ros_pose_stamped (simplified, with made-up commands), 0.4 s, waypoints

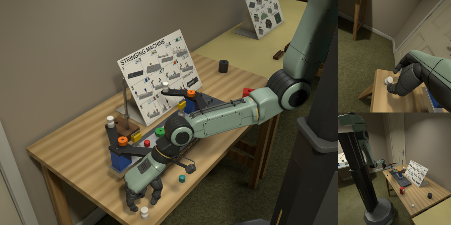R -11 525 62, 0 0 -100, -26 97 0, 24, tips 20 26 149, 20 86 150, 8 52 89, -14 48 79. Base. Camera -672 580 895, 79 -16 -59, -19 -98 1
pose: {position: {x: -0.0108, y: 0.5247, z: 0.0623}, orientation: {x: -0.131, y: 0.991, z: -0.002, w: 0.000}}
gripper: {position: 0.0237}
thumb: {thumb_x: 0.0197, thumb_y: 0.0262, thumb_z: 0.1488}
index: {index_x: 0.0198, index_y: 0.0857, index_z: 0.1498}
middle: {middle_x: 0.0078, middle_y: 0.0522, middle_z: 0.0892}
ring: {ring_x: -0.0137, ring_y: 0.0484, ring_z: 0.0794}
base: {forward: 0.0000, left: 0.0000, turn_left: 0.000}

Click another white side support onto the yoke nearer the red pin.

pose: {position: {x: -0.0117, y: 0.5247, z: 0.0287}, orientation: {x: -0.131, y: 0.991, z: -0.001, w: 0.000}}
gripper: {position: 0.0239}
thumb: {thumb_x: 0.0198, thumb_y: 0.0263, thumb_z: 0.1489}
index: {index_x: 0.0195, index_y: 0.0858, index_z: 0.1497}
middle: {middle_x: 0.0074, middle_y: 0.0528, middle_z: 0.0889}
ring: {ring_x: -0.0137, ring_y: 0.0482, ring_z: 0.0789}
base: {forward: 0.0000, left: 0.0000, turn_left: 0.001}
